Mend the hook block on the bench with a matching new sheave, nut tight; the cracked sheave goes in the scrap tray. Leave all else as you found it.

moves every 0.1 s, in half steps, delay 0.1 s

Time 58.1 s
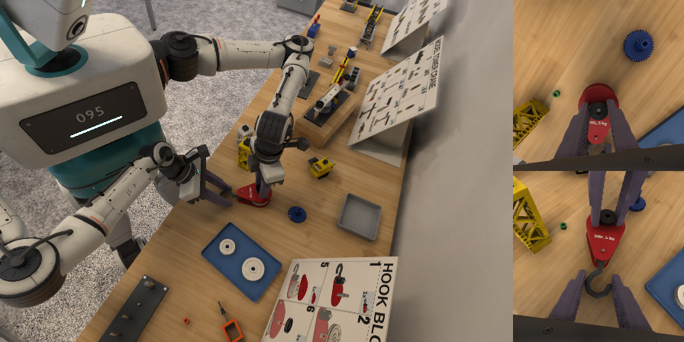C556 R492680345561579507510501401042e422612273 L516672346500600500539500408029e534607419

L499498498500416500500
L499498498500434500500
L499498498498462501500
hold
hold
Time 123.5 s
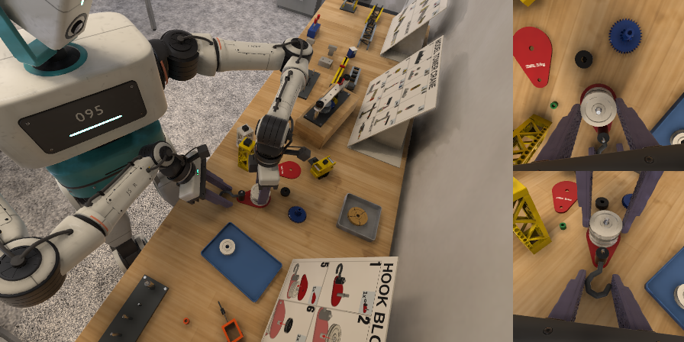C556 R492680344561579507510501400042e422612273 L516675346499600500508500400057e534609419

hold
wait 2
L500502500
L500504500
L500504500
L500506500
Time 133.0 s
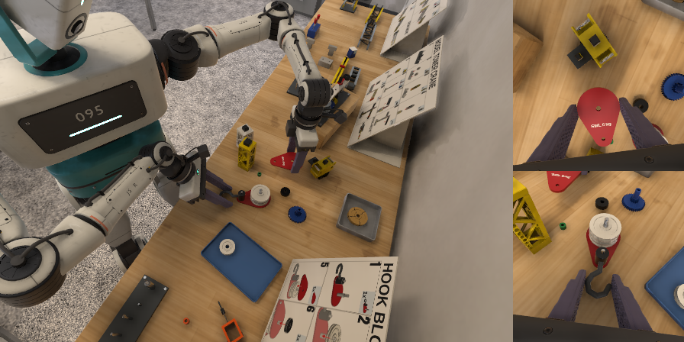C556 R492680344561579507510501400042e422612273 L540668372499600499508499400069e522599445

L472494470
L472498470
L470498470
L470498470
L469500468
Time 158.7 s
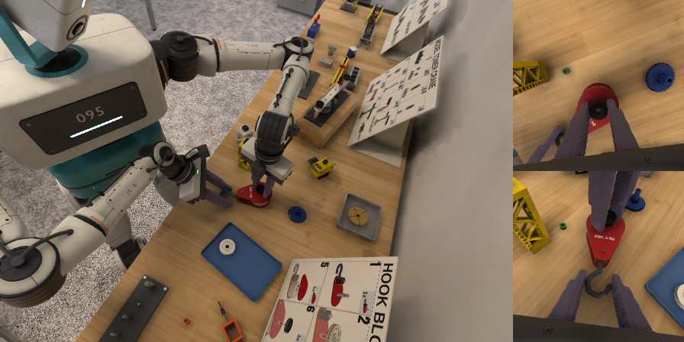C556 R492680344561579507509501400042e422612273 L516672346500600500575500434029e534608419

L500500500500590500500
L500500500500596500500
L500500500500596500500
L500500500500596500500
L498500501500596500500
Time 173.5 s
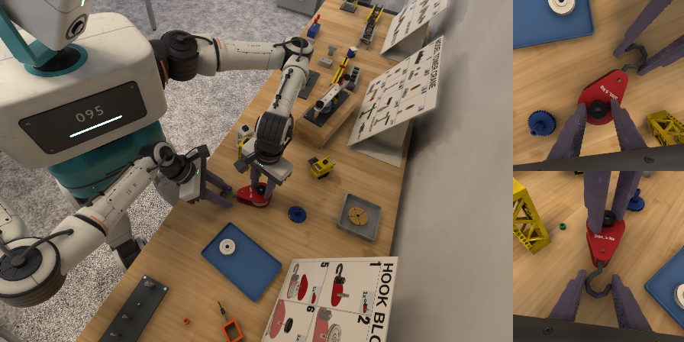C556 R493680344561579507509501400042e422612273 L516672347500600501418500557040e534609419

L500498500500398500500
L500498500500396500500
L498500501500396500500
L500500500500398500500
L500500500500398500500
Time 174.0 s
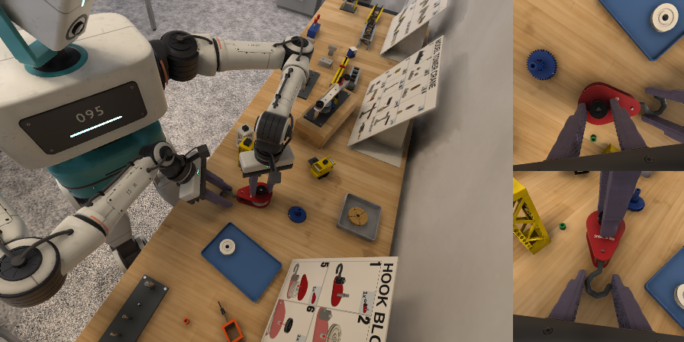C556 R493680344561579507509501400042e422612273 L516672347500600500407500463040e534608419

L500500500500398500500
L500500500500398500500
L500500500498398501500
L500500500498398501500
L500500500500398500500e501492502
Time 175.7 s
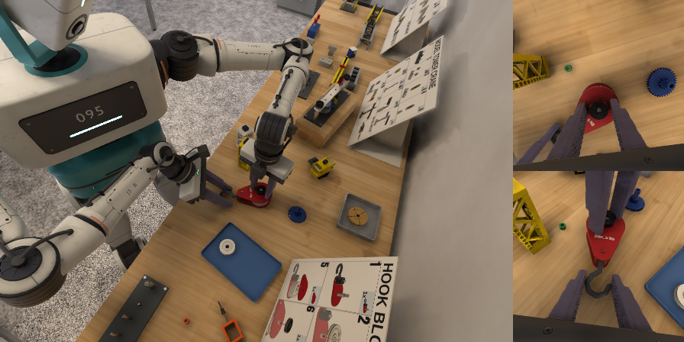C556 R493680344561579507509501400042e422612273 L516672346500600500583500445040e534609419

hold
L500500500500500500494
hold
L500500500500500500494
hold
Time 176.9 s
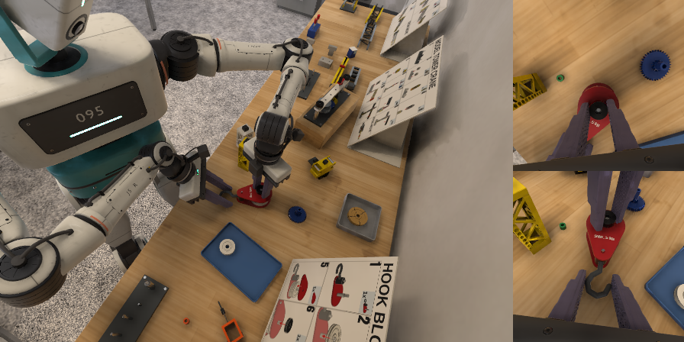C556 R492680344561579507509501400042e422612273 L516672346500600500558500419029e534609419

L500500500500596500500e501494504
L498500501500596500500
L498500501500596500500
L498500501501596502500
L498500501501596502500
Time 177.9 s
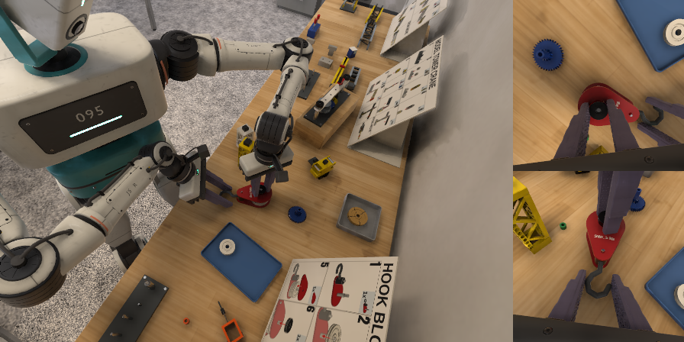C556 R492680344561579507510501400042e422612273 L516672347500600500407500464029e534608419

L500500500500596500500
L500500500500596500500
L500500500500596500500
L500500500500596500500
L501500502500596500500e500494500
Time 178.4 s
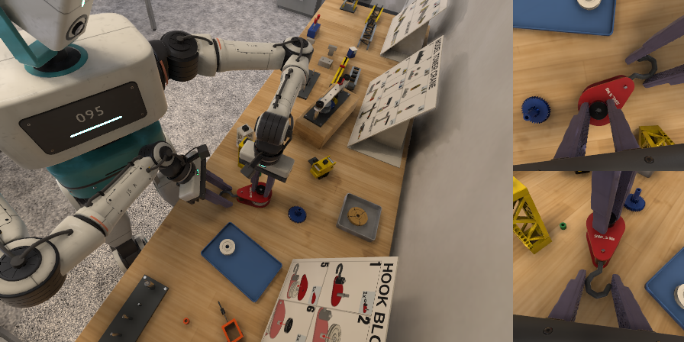C556 R492680344561579507510501400042e422612273 L516672347500600500414500552029e534609419

L501500502500596500500
L501500502500596500500
L501500502500596500500
L501500502500596500500
L503500501500596500500
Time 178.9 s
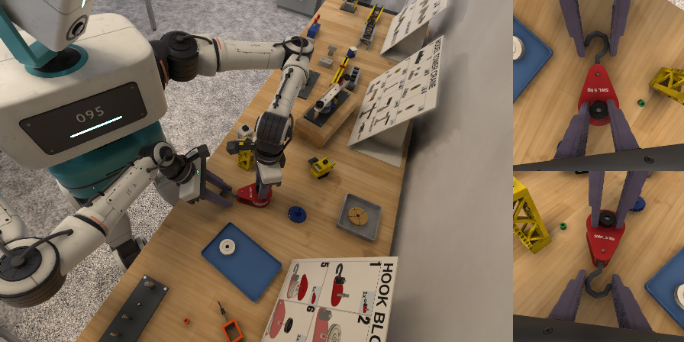C556 R492680344561579507510501400042e422612273 L516672347500600500489500599029e534608419

L503500501500596500500
L501500502500596500500e500492500
L501500502500596500500
L501500502500596500500
L501498502500592500500
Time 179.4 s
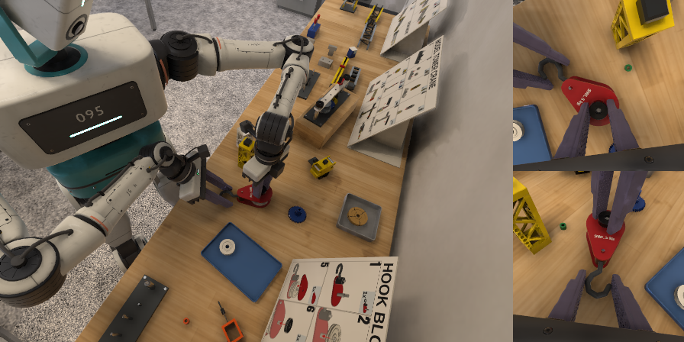C556 R493680344561579507510501400042e422612273 L516672346500600500572500569029e534607419

L500498500500582500500
L500500500500566500500
L500500500500538500500
hold
hold
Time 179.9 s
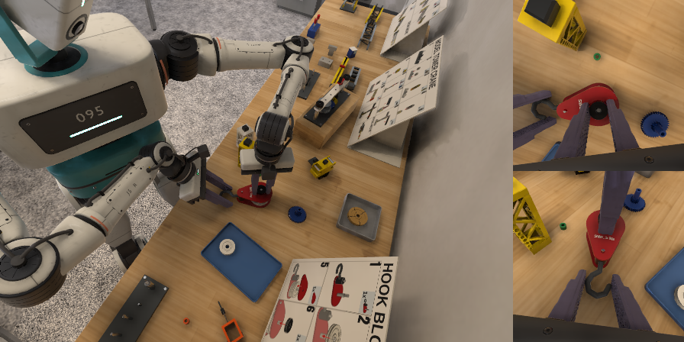C556 R493680344561579507510501400042e422612273 L516673346500600500599500511029e534608419

hold
L500498500500500500514
L500498500500500500511
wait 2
L500500500
hold
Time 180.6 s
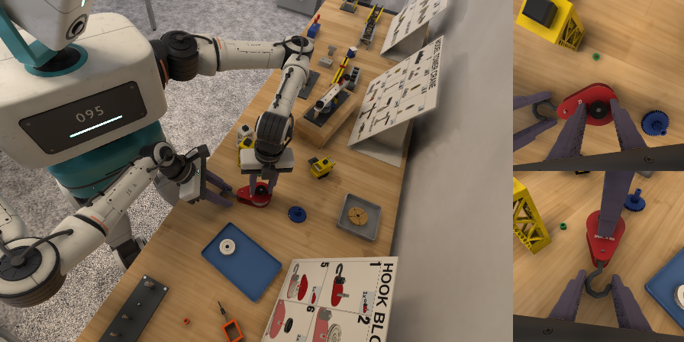C556 R493680344561579507510501400042e422612273 L516672346500600500600500510040e534608419

hold
L500500500500472500500
L500500500500440500500
L500500500500418500500
L499500498500404500500
L499500498500398500500e501494502
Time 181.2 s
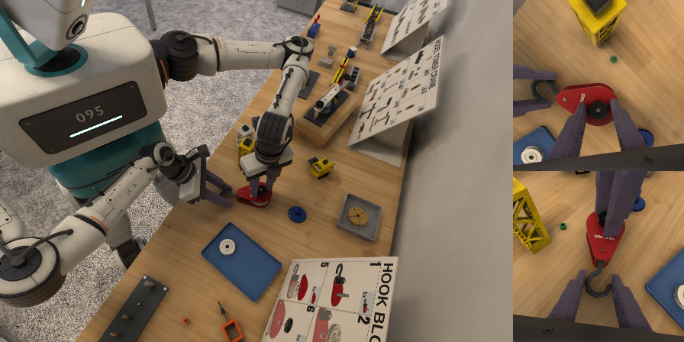C556 R493680344561579507510501400042e422612273 L516672346500600500583500555040e534608419

L500500500500398500500
L500500500500398500500
L500502500500398500500
L500502500500398500500
L500500500500396500500
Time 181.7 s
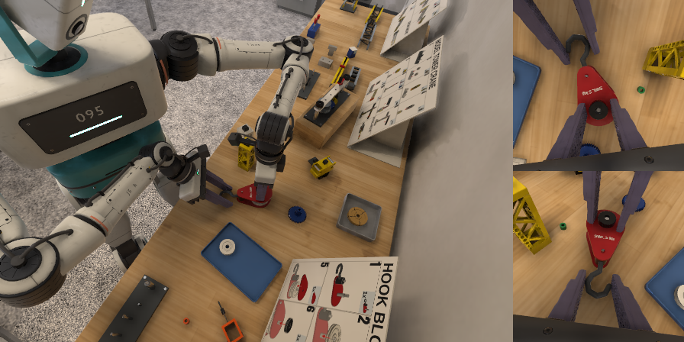C556 R493680344561579507510501400042e422612273 L516673347500600500501500600040e534608420

L500498500502396499500
L500500500502398499500
L500500500500398500500e501496497
L500500500498398501500
L500498500500398500500
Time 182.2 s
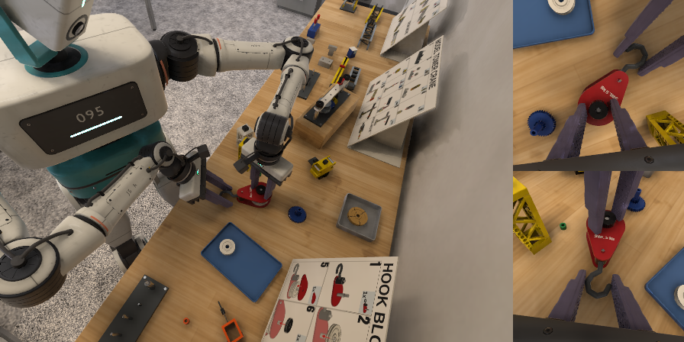C556 R493680344561579507510501400042e422612273 L516673347500600500418500557040e534608419

L500500500501398502500
L500500500500398500500
L500500500500396500500
L499500498500396500500
L499500498500398500500e501496497
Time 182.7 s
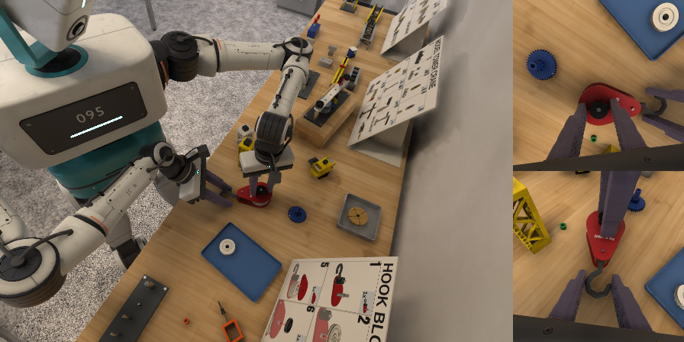C556 R493680344561579507510501400042e422612273 L516672347500600500407500463040e534609419

L500500500500398500500
L500500500500398500500
L500500500500398500500
L500500500500398500500
L500500500498398501500
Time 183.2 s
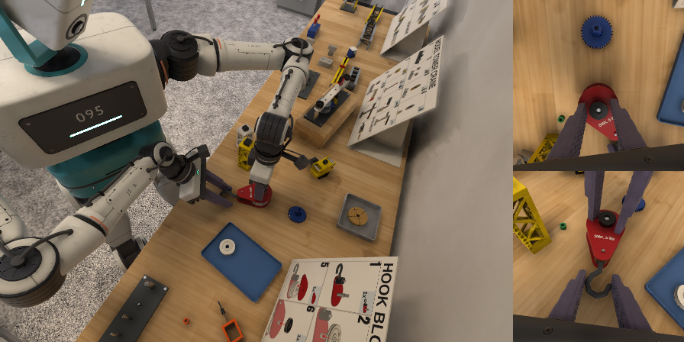C556 R493680344561579507510501400042e422612273 L516672346500600500478500403040e534609419

L500500500498398501500e499494503
L498500501500396500500
L498500501500398500500
L500500500500412500500
L500500500500430500500
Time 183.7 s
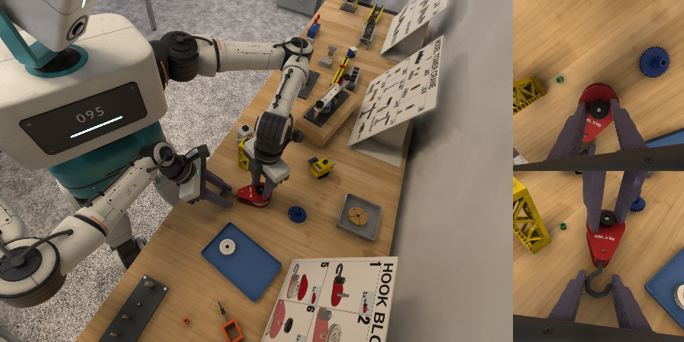C556 R493680344561579507510501400042e422612273 L516673346500600499567500426040e534609419

L500500500500460500500
hold
hold
L500500500500500500460
hold
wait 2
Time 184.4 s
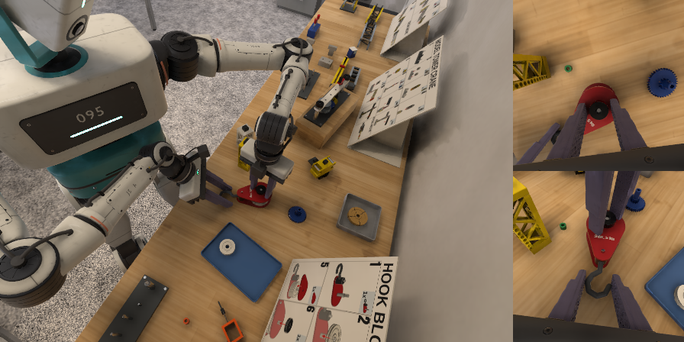C556 R493680344561579507510501400042e422612273 L516673346500600500584500445040e534609419

hold
hold
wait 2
L500500500500522500500
L500500500500544500500
L500500500500560500500
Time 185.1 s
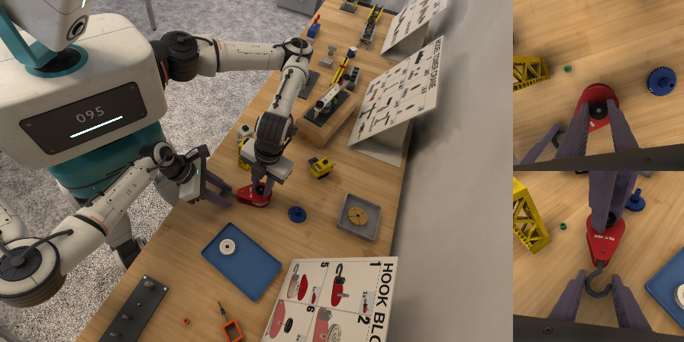C556 R492680344561579507510501400042e422612273 L516673346500600500580500440028e534609419

L500500500500570500500
L500500500500574500500
L499500498500576500500
L499500498500576500500e501492502
L500500500500574500500
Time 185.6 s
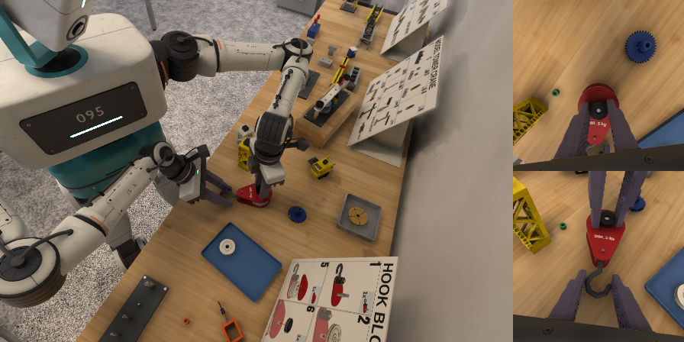C556 R492680344561579507510501400042e422612273 L516673346500600500527500404028e534610419

L500500500500574500500
L500500500500576500500
L500500500500576500500
L500500500500574500500
L500500500500574500500
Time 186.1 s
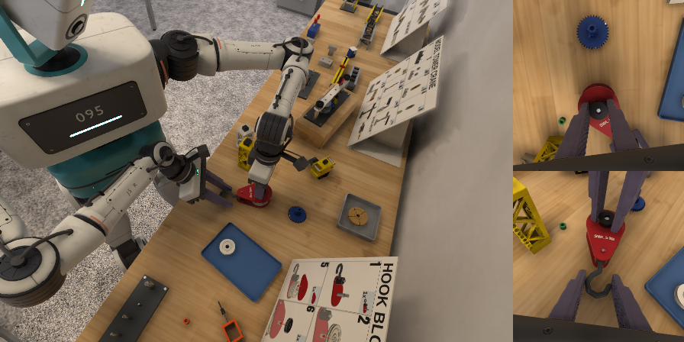C556 R492680344561579507510501400042e422612273 L516673346500600500457500410028e534609419

L501500502500574500500
L501500502500564500500
L501500502500552500500
L501500502500530500500
hold
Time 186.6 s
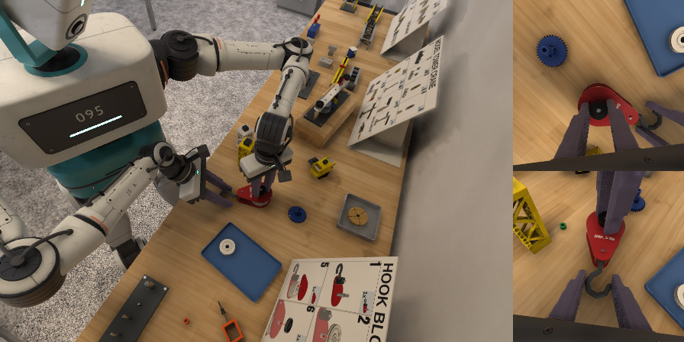C556 R492680344561579507510501400042e422612273 L516673347500600500412500452028e534609419

hold
L501500502500512500500
L501500502500526500500
L501500502500532500500
L501500502500530500500
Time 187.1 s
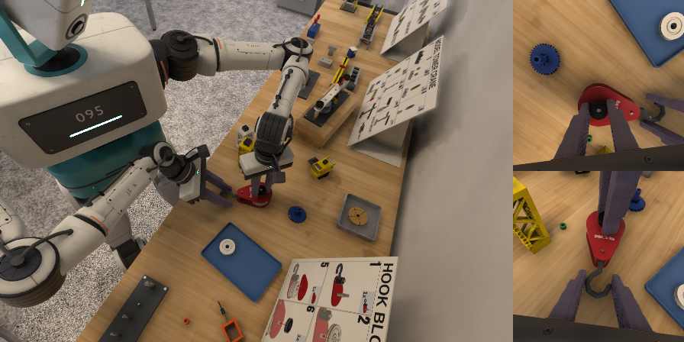C556 R493680344561579507510501400042e422612273 L516673347500600500406500465028e534609419

L501500502500518500500
hold
hold
L501500502500514500500
L501500502500528500500
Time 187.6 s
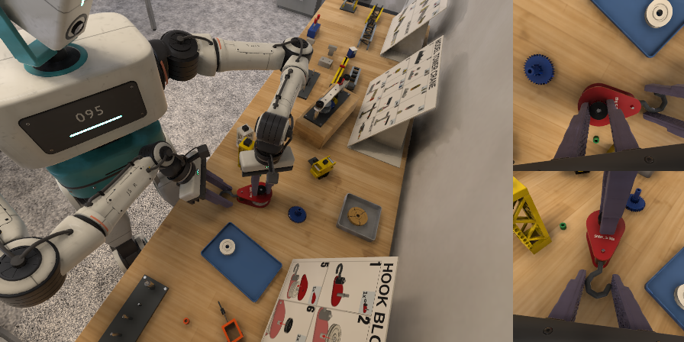C556 R493680344561579507510501400042e422612273 L516673347500600500402500479028e534609419

L501500502500532500500e500494500
L501500502500530500500
L501500502500520500500
hold
hold
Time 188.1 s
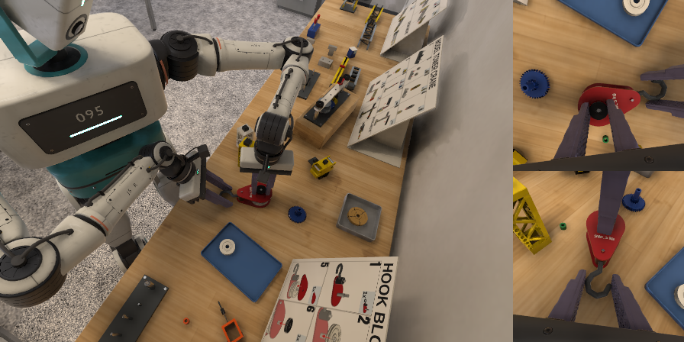C556 R493680345561579507510501400042e422612273 L516673347500600500400500504028e534608419

L501500502500514500500
L501500502500528500500
L501500502500532500500
L501500502500532500500
L501500502500520500500
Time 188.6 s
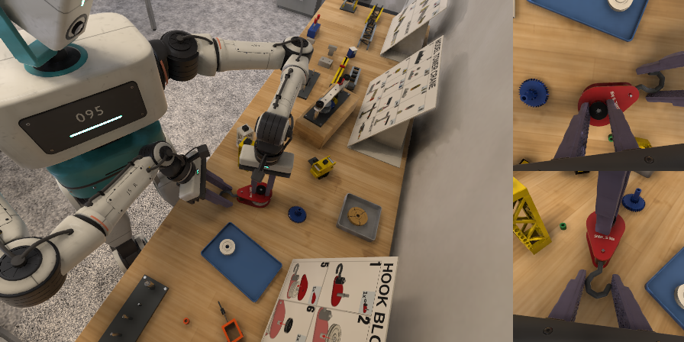C556 R493680345561579507509501400042e422612273 L516673347500600500402500520028e534608419

hold
hold
L500500500502514499500
L500500500502526499500
L500500500500528500500
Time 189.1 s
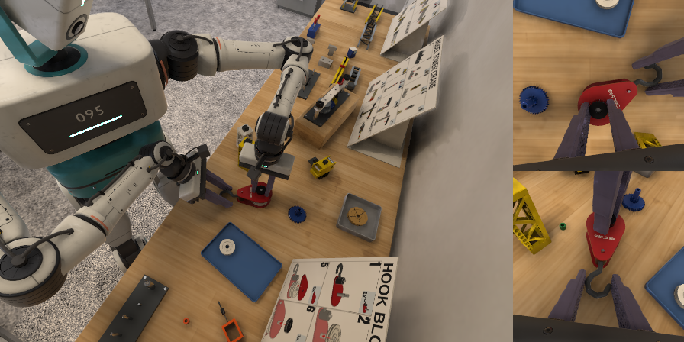C556 R493680345561579506509501400042e422612273 L516673347500600501405500531029e534609419

L500500500500526500500
L500500500500518500500
hold
hold
L498500501500514500500
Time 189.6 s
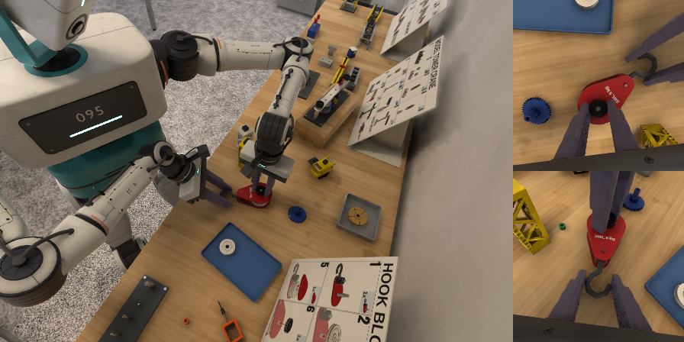C556 R493680344561579506509501400042e422612273 L516673347500600501411500546028e534609419

L500500500500526500500
L498500501500530500500
L498500501500528500500
L498500501500518500500
hold
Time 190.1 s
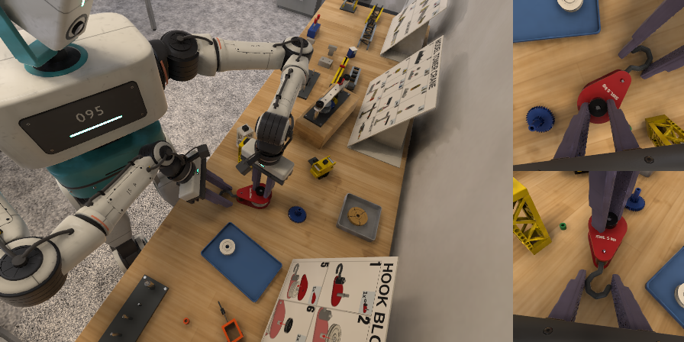C556 R492680345561579507509501400042e422612273 L517673347500600500421500561029e534609419

L496500501501504502500
hold
hold
L497500499500510500500
L497500499500518500500
L497500499501520502500
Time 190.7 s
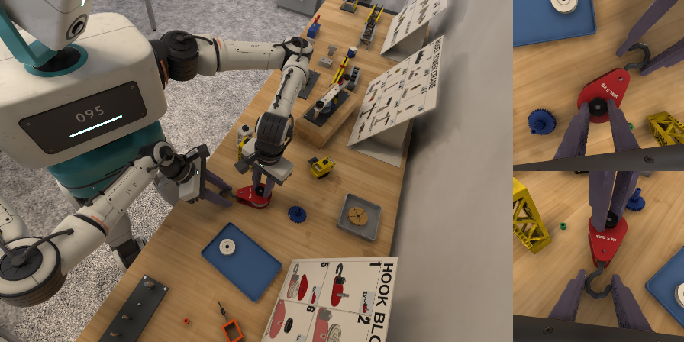C556 R492680345561579507509501400042e422612273 L517673347501600500424500564029e534609419

L496500501501520502500
L496500501500520500500
L497500502500518500500
L497500502501512502500
hold
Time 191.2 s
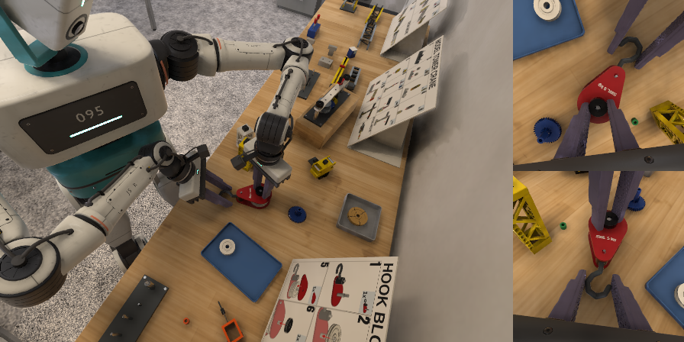C556 R492680345561579507509501400042e422612273 L517673347501600500435500576029e534609419

hold
L496500501501502502518
hold
hold
hold
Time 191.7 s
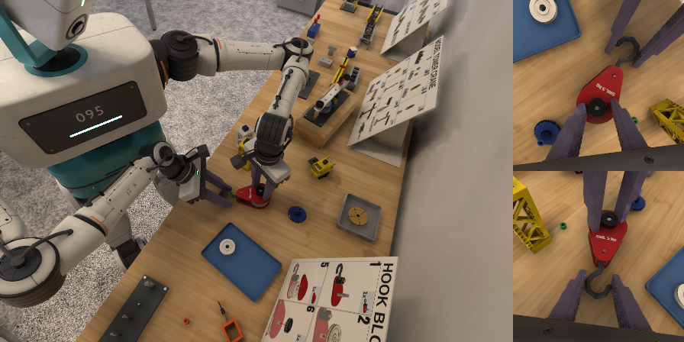C556 R492680345561579507510501400042e422612273 L516673347500600501437499577046e534609419

hold
hold
L502492499
L502482499500500500505
L500474500e502486503
L501470502500500500509
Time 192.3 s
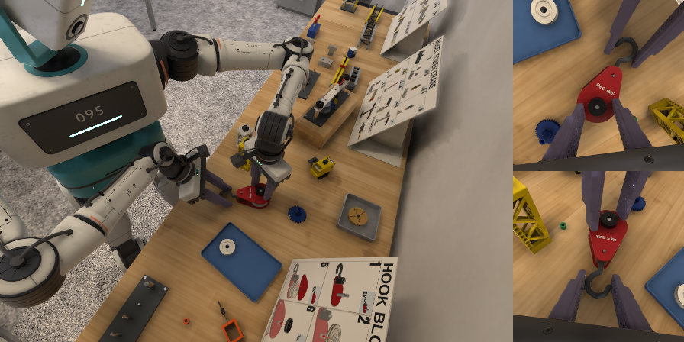C556 R492680344561579507510501400042e422612273 L516671347500600501437499578046e534608419

L501464502
L500460500500500500503
L499460498
L500466500
L502472499
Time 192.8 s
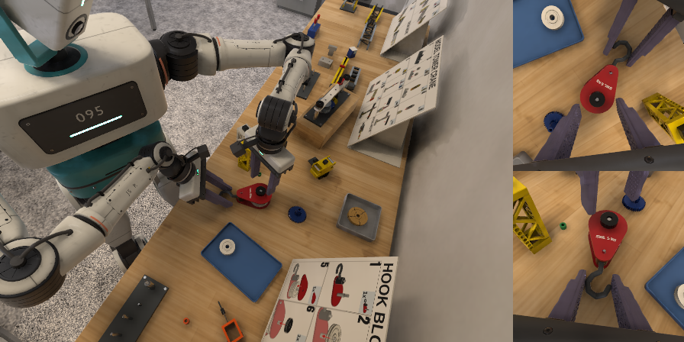C556 R492680344561579507510501400042e422612273 L516661347500600501437500578059e535605418

L502480499
L500490500
hold
hold
L500500500
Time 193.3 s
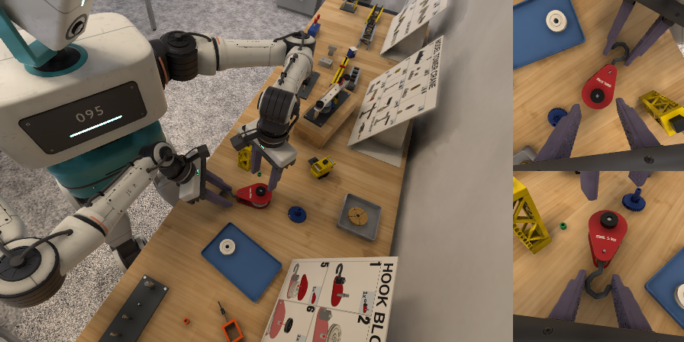C556 R492680344561579507510501400042e422612273 L517656347500600501437500578059e535604417

R500500500500500500520
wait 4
R500500500
hold
hold
R500492500 L502496503500500500503
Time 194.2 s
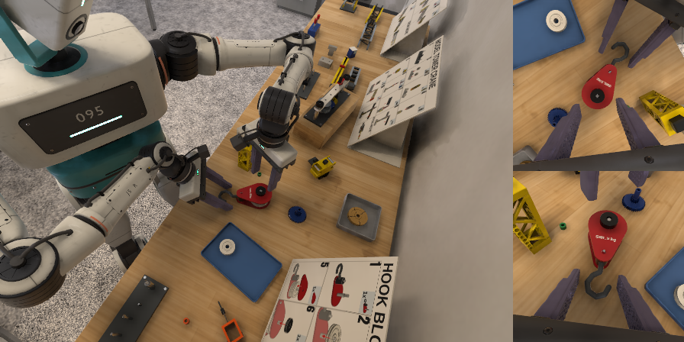C556 R492680344561579507510501400062e422612273 L517656347500600501437500578059e535604417

R498480501 L503490505500500500507
R497470499 L506484508
R496462501500500500503 L507480510500500500512
R496456498498502501500e502466496 L509474513
R495452496498502501506 L510472515500500500505
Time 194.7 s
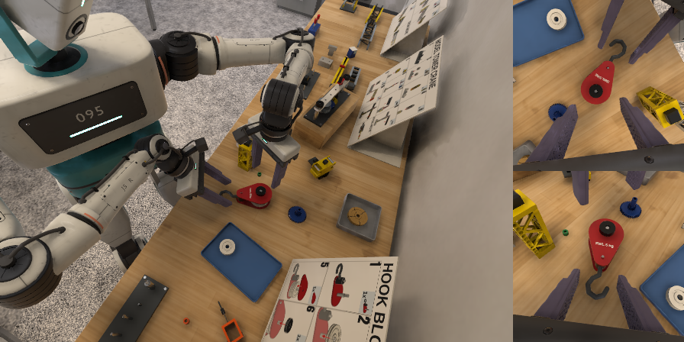C556 R492672344561579507510501400062e422609272 L518652349500600501437500578071e535603419

R493452493499502503500 L511472517
R491452487499504506507 L511472517500500500504
R489454483500506507500 L510472515
R488456482500506507507 L510472515500500500505
R488458479500506510500 L509472513
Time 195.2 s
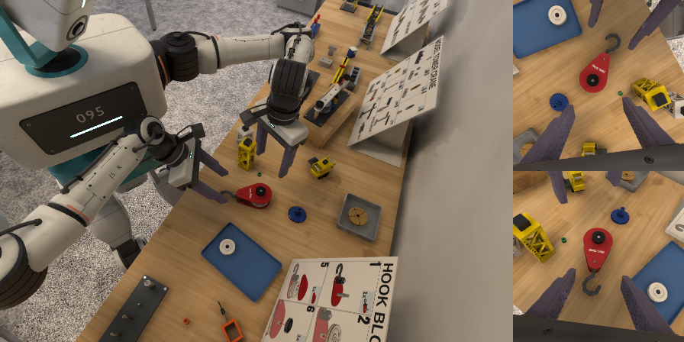C556 R489659341557582504506501400082e421600271 L521644353500600500437500578085e534601423

R487458477498508511505 L509472513500500500504
R490462478500508510500 L509476516
R489466481501506509503 L507480514
R491474484500504507500 L507484510
R493482490499504506500e497480499 L506488505
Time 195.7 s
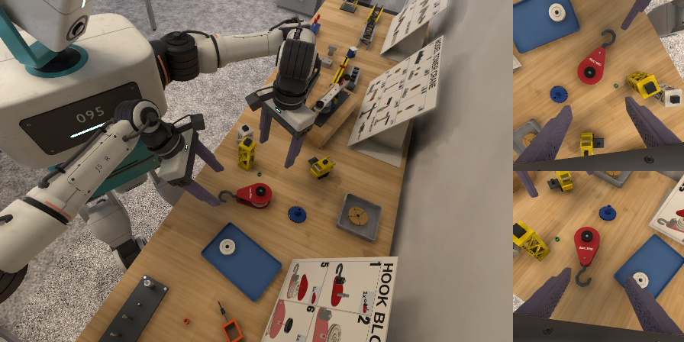C556 R486648336550587501500501400090e419593269 L523638357500600500437500578089e533600425

R497490495 L505494504
L501498502
hold
hold
hold
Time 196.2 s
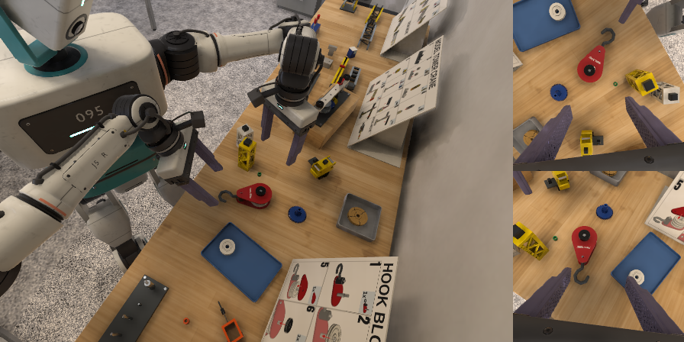C556 R485647335548588500498501400090e418591269 L524636357500600500437500578089e533599426

hold
hold
hold
hold
hold
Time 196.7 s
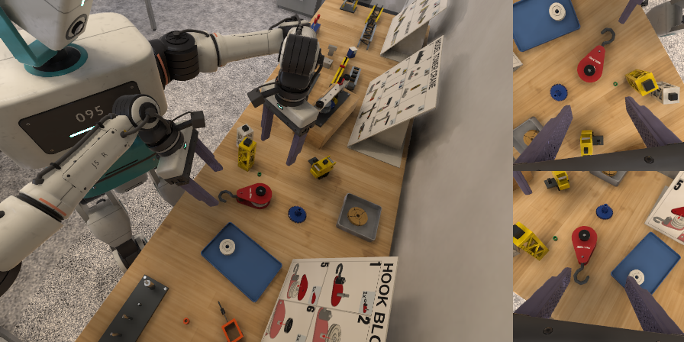C556 R485647335548588500498501400090e418591269 L524636357500600500437500578089e533599426

done
